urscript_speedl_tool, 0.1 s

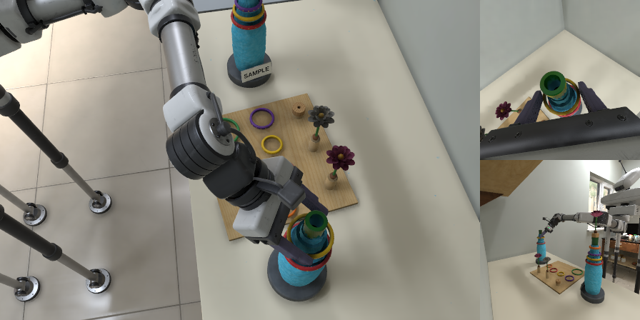R 87 572 185, 66 70 -27, -37 0 -93, 69. Camera 817, -3 88 48, 100 3 0

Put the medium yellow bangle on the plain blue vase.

speedl(in_tool([0.000, 0.000, 0.000, 0.00, 0.00, 0.00]), a=5)
rq_move(101)
